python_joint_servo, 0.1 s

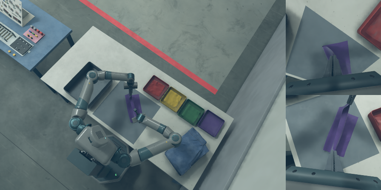R joints 93 37 -105 132 75 -66 38, 468 -79 906, 11 24 -96, 87 -50 -2, 1. L joints 91 28 -100 83 107 -80 93, 631 118 907, -21 -16 -96, 65 -76 -2, 2. Torso joints 699. Base. Camera 30 -341 2976, 30 16 -94, 58 -81 5
right.servo_j([1.629, 0.644, -1.826, 2.304, 1.302, -1.148, 0.663])
right.gripper.move(0.001)
left.servo_j([1.583, 0.488, -1.743, 1.451, 1.870, -1.405, 1.628])
left.gripper.move(0.002)
torso.move(0.699)
base.move(0.000, 0.000, 0.000)

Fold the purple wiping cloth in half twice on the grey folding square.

right.servo_j([1.629, 0.645, -1.824, 2.298, 1.314, -1.146, 0.663])
right.gripper.move(0.000)
left.servo_j([1.585, 0.484, -1.746, 1.450, 1.867, -1.406, 1.641])
left.gripper.move(0.003)
